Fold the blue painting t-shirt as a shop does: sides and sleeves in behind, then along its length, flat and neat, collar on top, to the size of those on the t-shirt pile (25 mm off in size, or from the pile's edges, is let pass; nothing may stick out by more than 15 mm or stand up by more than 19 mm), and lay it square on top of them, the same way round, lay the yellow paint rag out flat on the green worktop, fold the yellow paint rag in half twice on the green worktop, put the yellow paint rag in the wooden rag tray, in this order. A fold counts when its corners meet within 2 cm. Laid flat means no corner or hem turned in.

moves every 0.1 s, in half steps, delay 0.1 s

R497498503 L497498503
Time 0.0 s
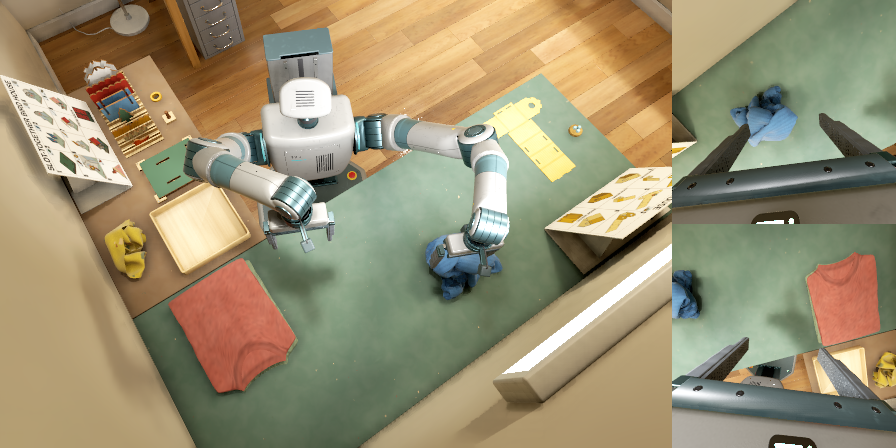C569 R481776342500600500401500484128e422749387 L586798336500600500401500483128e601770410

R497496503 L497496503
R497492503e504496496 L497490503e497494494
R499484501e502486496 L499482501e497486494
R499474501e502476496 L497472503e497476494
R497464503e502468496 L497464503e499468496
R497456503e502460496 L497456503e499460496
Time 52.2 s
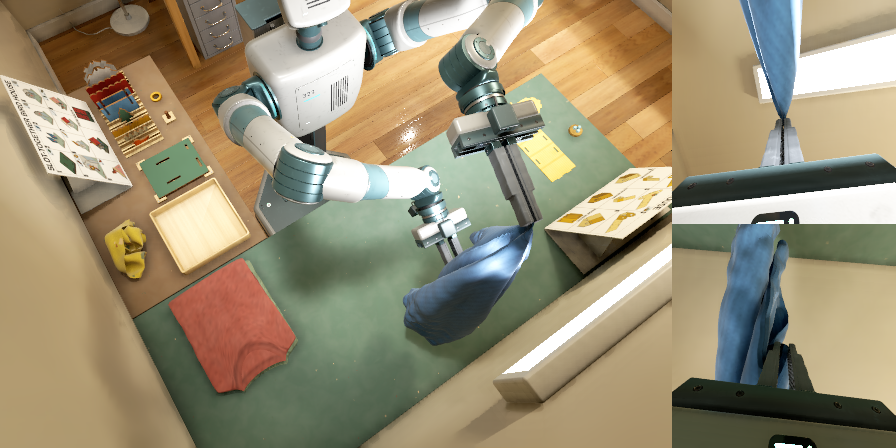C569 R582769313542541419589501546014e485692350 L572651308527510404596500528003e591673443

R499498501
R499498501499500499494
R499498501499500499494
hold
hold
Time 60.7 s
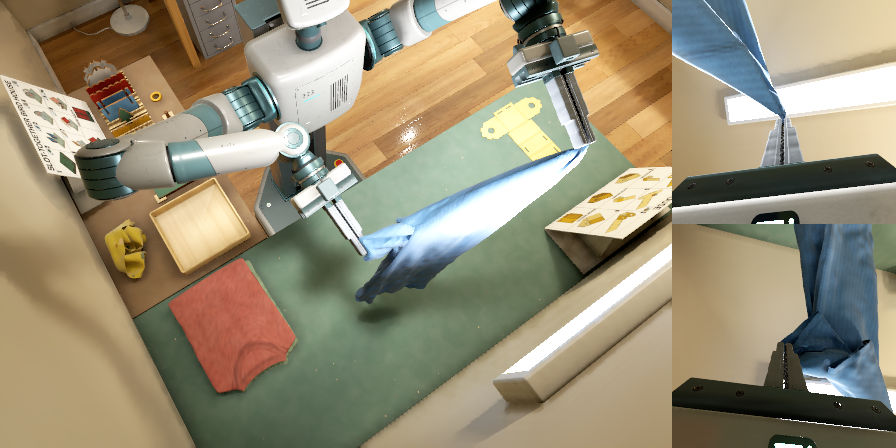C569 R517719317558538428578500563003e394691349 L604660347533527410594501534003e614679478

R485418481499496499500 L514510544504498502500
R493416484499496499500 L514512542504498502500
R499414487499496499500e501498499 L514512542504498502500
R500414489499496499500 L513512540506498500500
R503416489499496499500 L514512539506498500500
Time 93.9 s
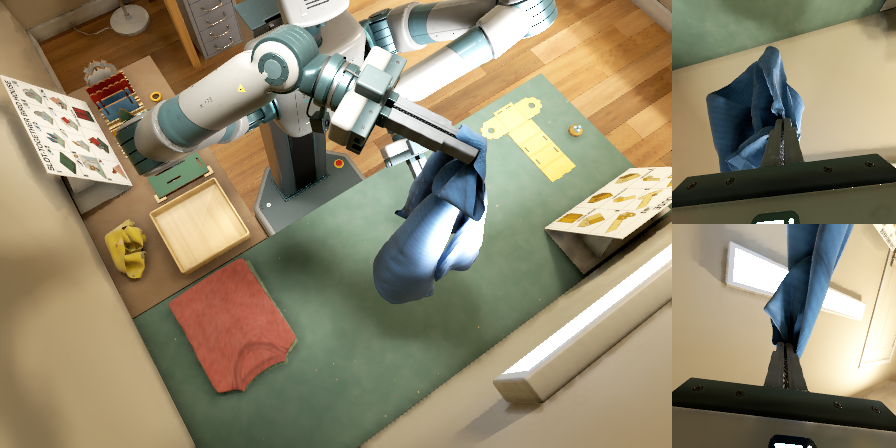C569 R544626320589513457543501590003e421674354 L564738353540540417590500544003e606682448

R458518476503498506500 L578424540496502498500
R457518477503498506500 L576426538
R457518477503498506500 L575426539497502500500e550516609
R458520479503498506500 L576424541497502500500
R461526479503498506500 L572424539496502498500
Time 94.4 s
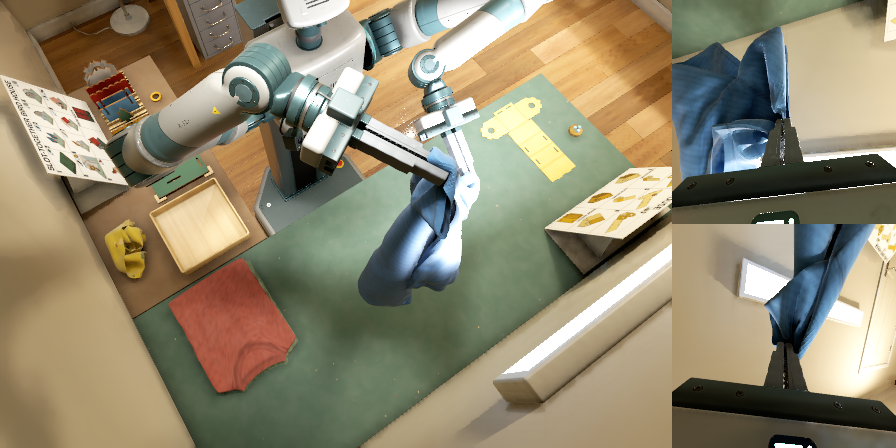C569 R535631314589518459542501591003e416679350 L581722361539538416591500542003e618684473

R462532480503498506500e471524486 L565424535497502497500e529518587
R460542480 L556422527497502497500
R458552482503498506500 L547420521
R457564483 L541418514497502500500e505506547
R458570482503498506500 L536416510497502500500
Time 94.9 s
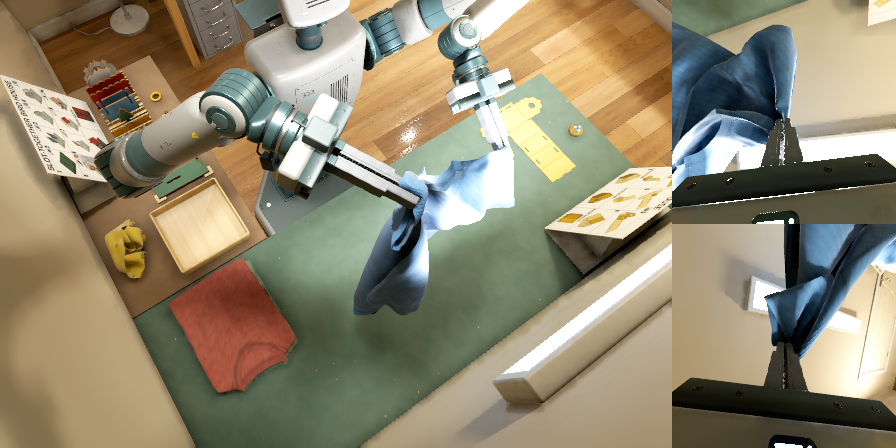C569 R527640310589521460541501591003e407685347 L593706366538536415591500541003e622687488

R458576484503498506500e448548483 L534414507496502498500
R457578486503498506500 L532414505496502498500
R457580489503498506500 L531414507496502498500
R458582487503496506500 L529414508496502498500e495494515
R461582487503496506500 L531416507
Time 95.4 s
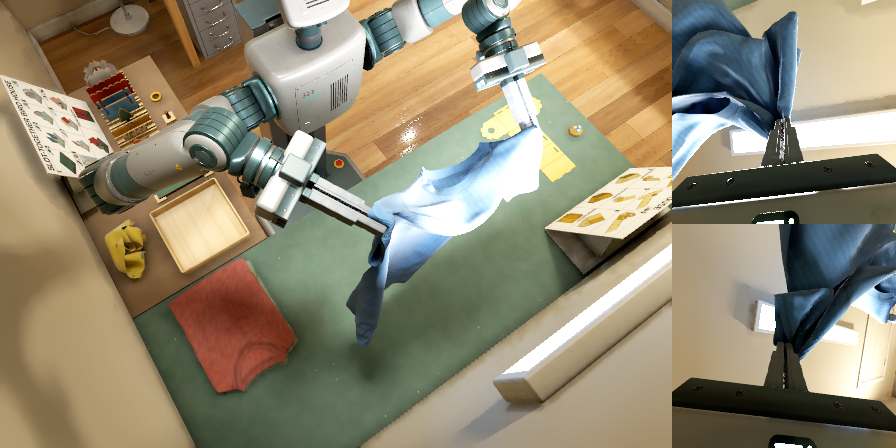C569 R518658306589525461540501592003e396696344 L601688367536534413592500539003e622686494

R465582489503496506500e455550493 L530418502496502498500
R470582495503498506500 L527424500
R477584499503498506500 L521432497496502498500
R488586505503498506500 L513442493
R500588511e473540495 L503450486497502497500
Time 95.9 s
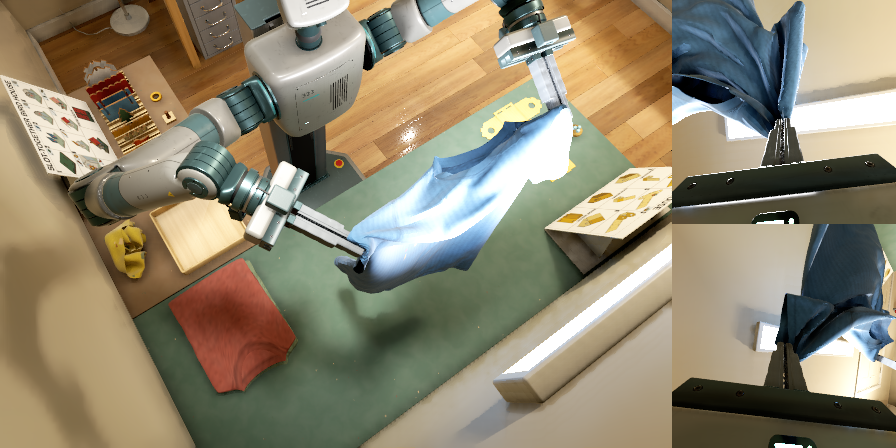C569 R512676304588529463538501592003e386707342 L606672366535532412593500538003e620684494

R512592519503498506500 L495458480
R520592525 L490464474496502498500e481480474
R527594526501498504500 L485468473
R534594525501498504500e497522491 L484470471
R537592525501498504500 L484472471497502500500
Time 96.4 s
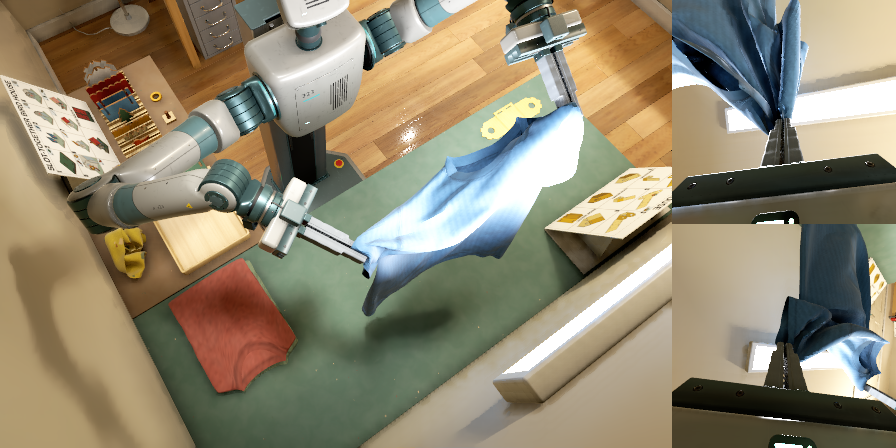C569 R517697308588532464537501593003e383714341 L604665360535531411593500536003e616679489

R540592525501498504500 L484472468
R539594527503498503500 L484472468497502500500
R540594528503498503500 L483470470
R539596530503498503500e518514484 L483470470496502498500
R537596531501498504500 L481468471
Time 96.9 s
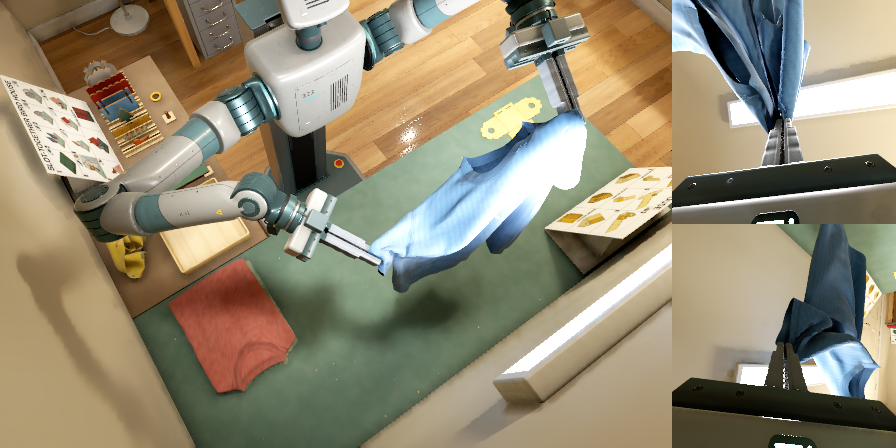C569 R526719313587535466537500593003e385718338 L600659352533530411594500535003e612676481

R537594531501498504500 L481470471
R537592531501498504500 L483472473497502500500
R537592528501498504500 L481474471
R536590527 L484474471497502497500
R534582525501498504500 L483472470497502497500
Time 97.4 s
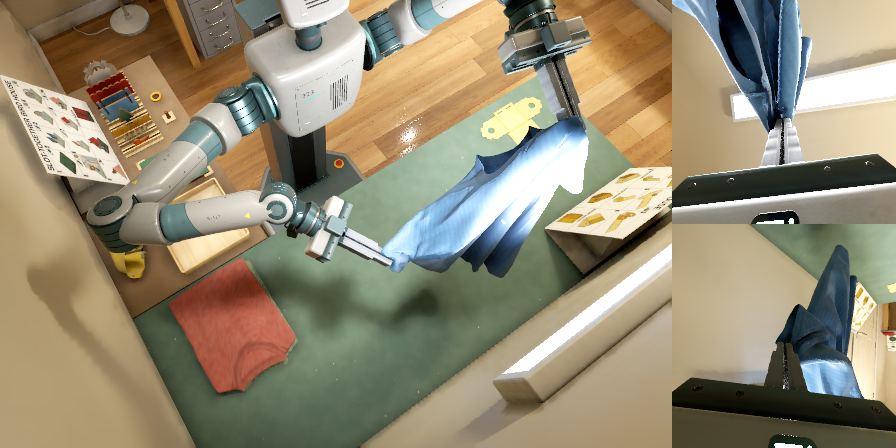C569 R535740319586538467536500593003e391722333 L596653344532529410594500534003e608673474

R529572522500498503517 L485474473
R522554518 L489480483
R516538515500500500529
R508520512
R504510510500500500520
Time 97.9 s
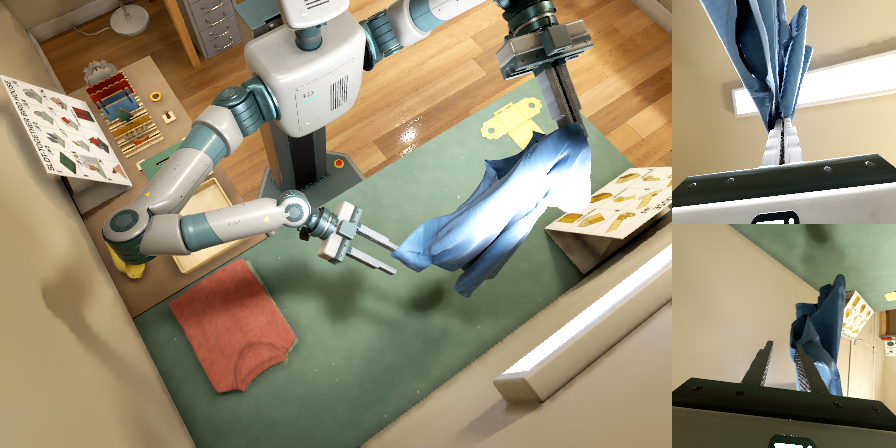C569 R538750321586539467535501594040e397726329 L595651341532528410594500533003e605672470

R495500510
R491494511
R484488518499496496500
R479482525497490491500e466506513
R473478530498488489500
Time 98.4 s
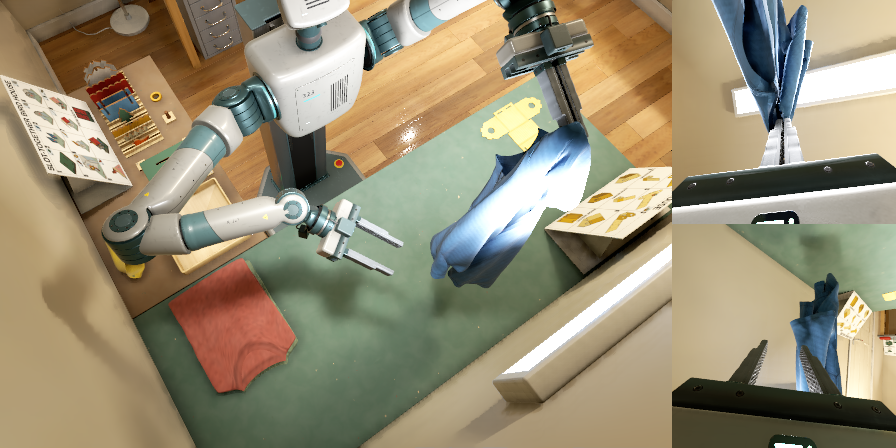C569 R536749324588537469533500594060e394727330 L595651341532528410594500533003e605672470

R470474536496486487500
R468476538496486487500
R466474540496486487500 L500498503
R465474541496486487500
R465474541498486486500
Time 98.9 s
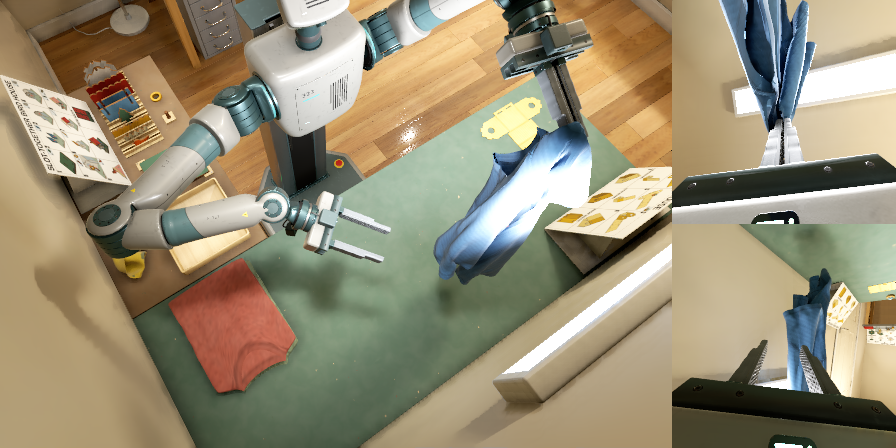C569 R529743332594527478523500597060e383731335 L595651341532528410594500533003e605672470

R464474544496486487500
R467476541498486489500
R476482530497490491500
hold
hold
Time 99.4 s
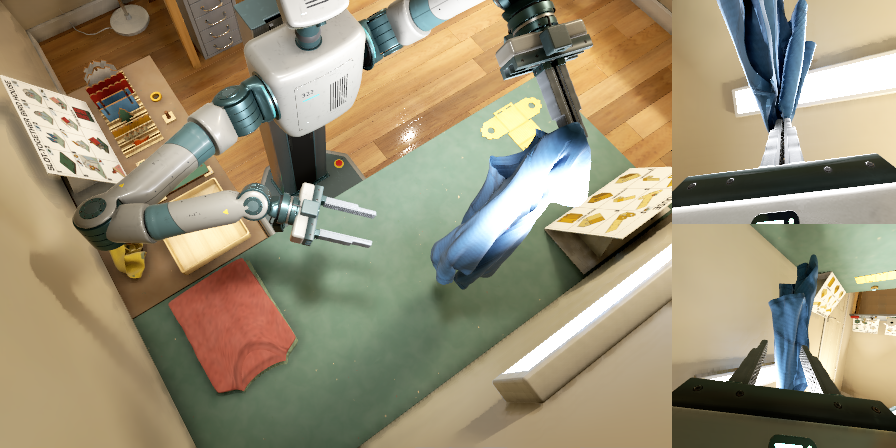C569 R523740338597520484516500599060e374735340 L595650341532528410594500533003e605672470

R501498504
hold
hold
hold
hold
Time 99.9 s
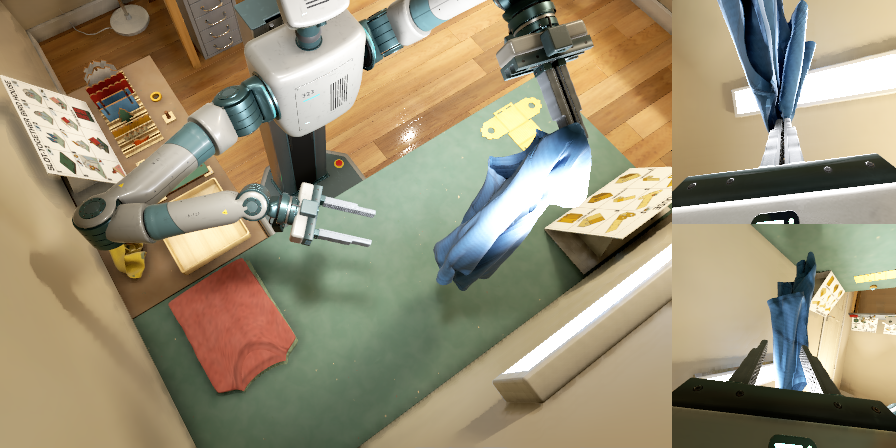C569 R523740338597520485516500599060e374735340 L595651341532528410594500533003e605672470

R501496504 L500496508
hold
L501496507
R501498504
hold
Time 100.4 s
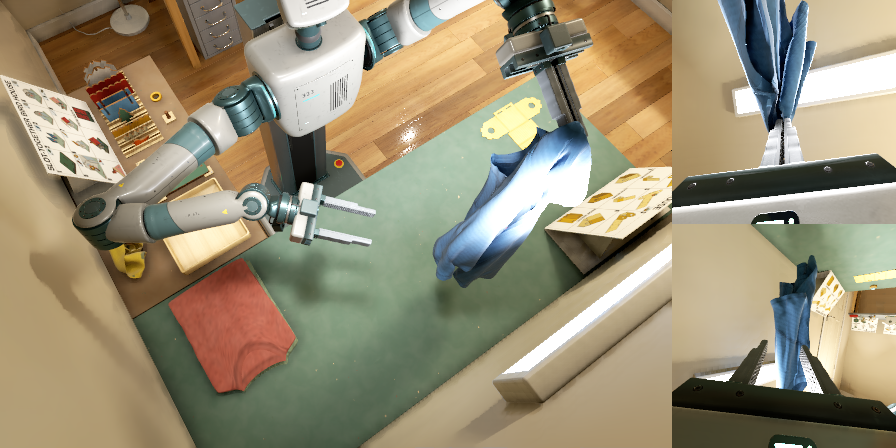C569 R523740338597520485516500599060e374735340 L595650341532528410594500533003e605671470

hold
hold
hold
hold
hold
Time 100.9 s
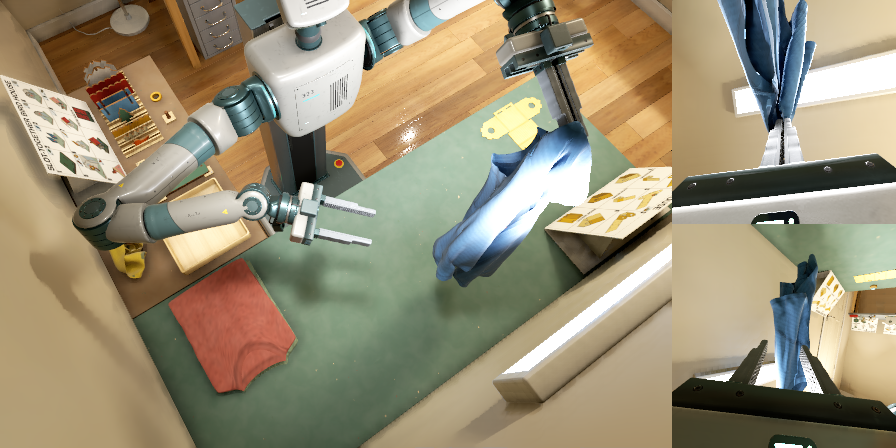C569 R523740338597520485516500599060e374735340 L595650341532528410594500533003e605671470

hold
hold
hold
hold
hold
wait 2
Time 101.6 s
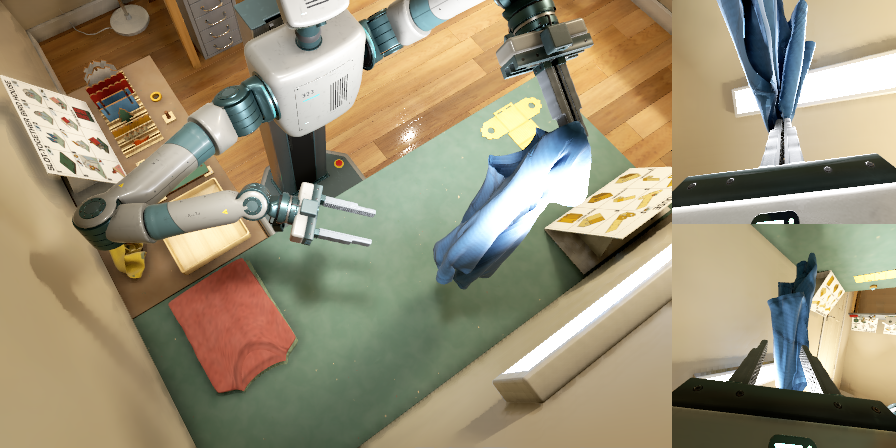C569 R523740338597520485516500599060e374735340 L595650341532528410594500533003e605671470

hold
hold
hold
hold
hold
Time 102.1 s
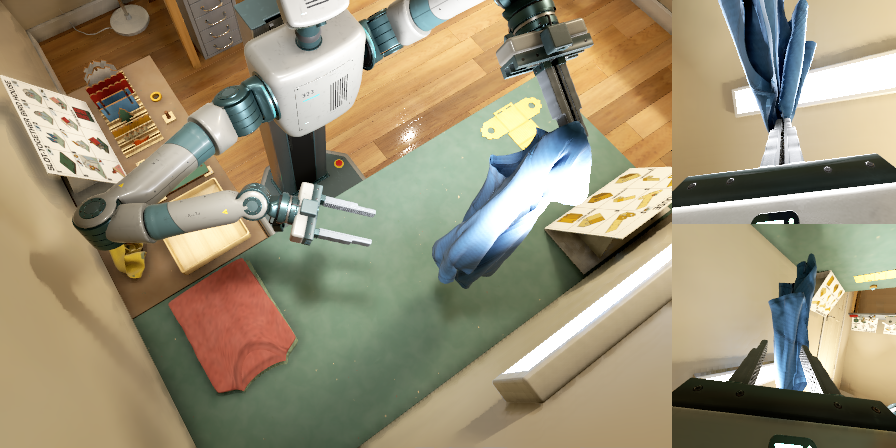C569 R523740338597520485516500599060e374735340 L595650341532528410594500533003e605671470

hold
hold
hold
hold
hold
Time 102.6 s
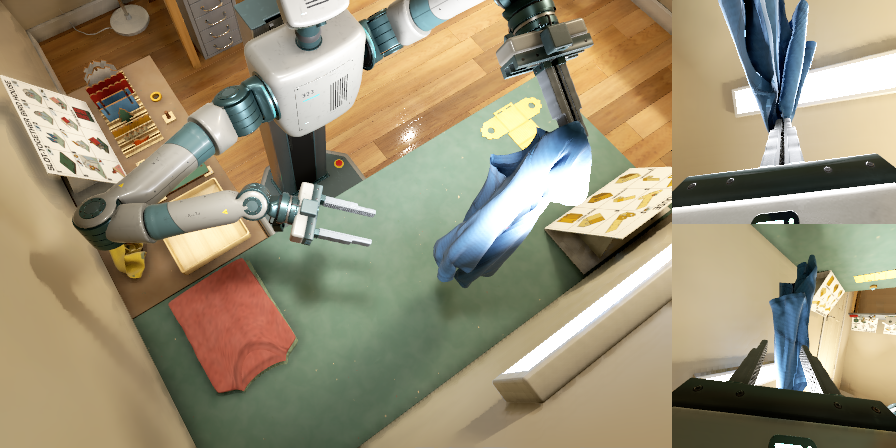C569 R523740338597520485516500599060e374735340 L595650341532528410594500533003e605671470

hold
hold
hold
hold
hold
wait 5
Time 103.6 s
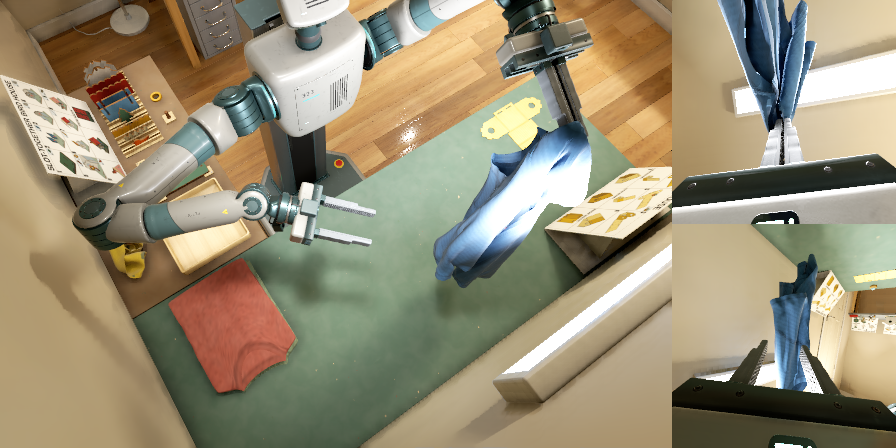C569 R523740338597520485516500599060e374735340 L595650341532528410594500533003e605671470

hold
hold
R528494512500506503503
R554490523501512504497
R577486532503516506500
R584484534503518506494
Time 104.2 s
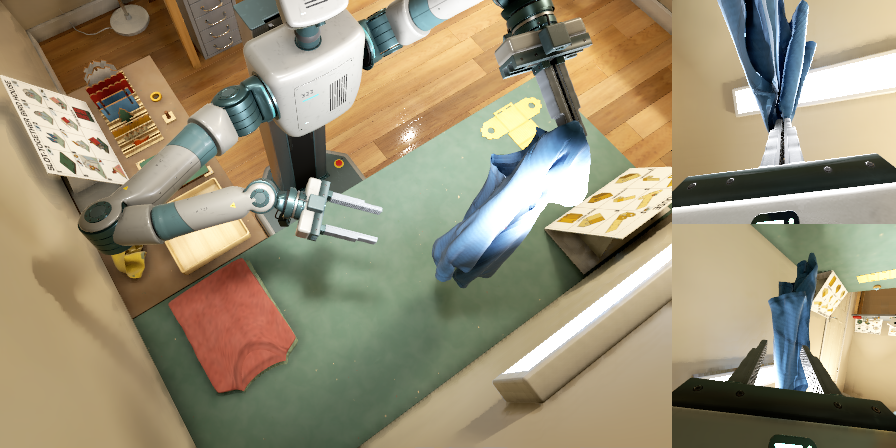C569 R530739340595522480521500598057e384731334 L594650341532528410594499534003e605671470

R584484534503518506500
R582486535503520506500
R579484538503520506500e647432473
R578484537500520506497
R579484535500518506500
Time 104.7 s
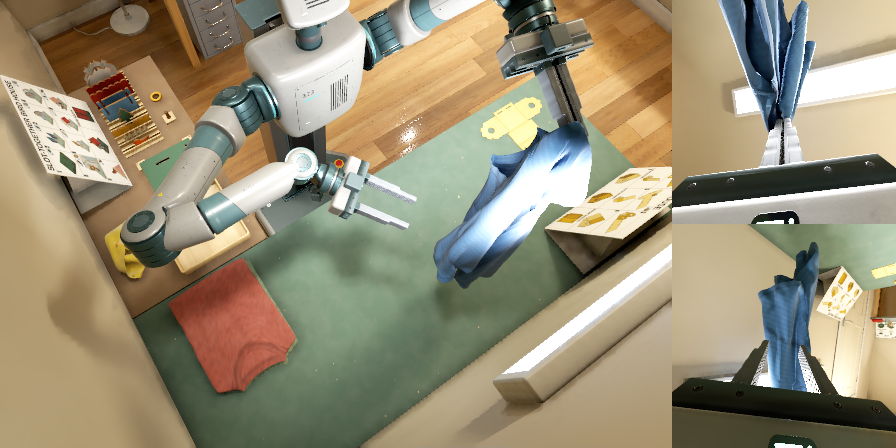C569 R548736347591527467534499594053e414717326 L595650341532528410594500533003e605672470

R580484533501518507500
R580486533503518506500
R578486534503520506500
R578486534503520506500
R575484534501518507503
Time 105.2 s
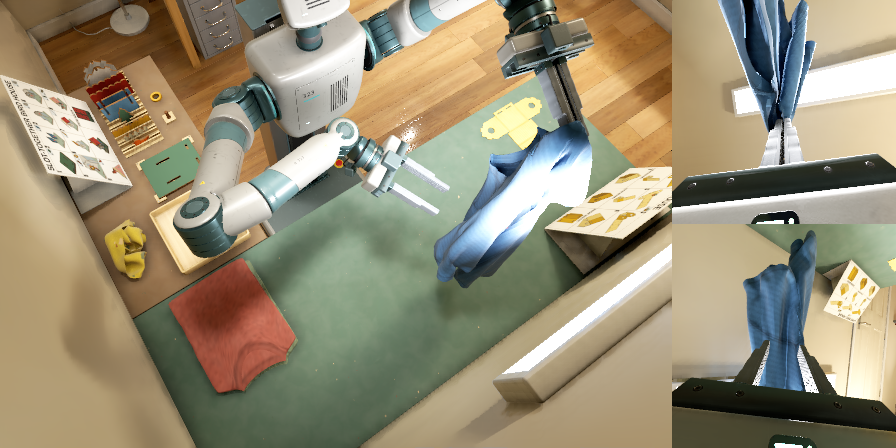C569 R566733354584532456547500588053e445704329 L595650341532528410594500534003e605672470

R553488525
R526494514500506503494
hold
hold
hold
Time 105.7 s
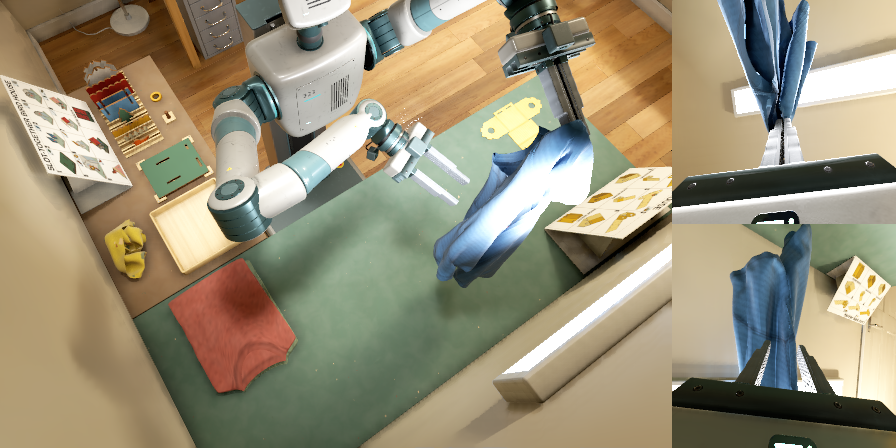C569 R573732356580534451552501586050e456700333 L595650341532528410594500533003e605672470

hold
hold
hold
hold
hold
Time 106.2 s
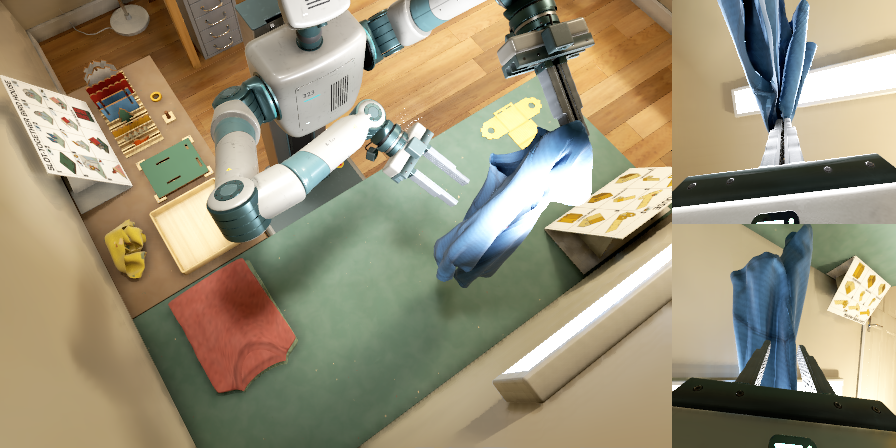C569 R573732356580534451552501586050e456700333 L595650342532528410594500533003e605672470

hold
hold
R497498500
R496498498
hold
hold
